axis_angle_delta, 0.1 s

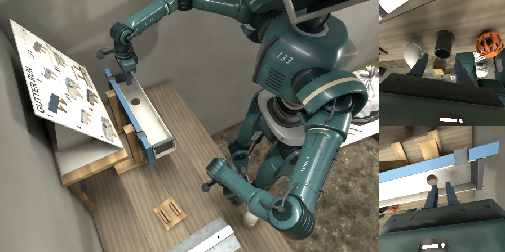R 582 -245 280, 8 2 -100, 25 -97 0, 20. L 242 240 74, -48 13 -87, -26 -97 0, 64. Base. Camera 533 585 1043, -15 -58 -80, -97 24 0

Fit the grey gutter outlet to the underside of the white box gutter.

right position: 0.0 0.0 0.0
left position: 0.0 0.0 -2.6; rotation: 0.13 0.69 -0.72 0.6
base: 0.0 0.0 0.0
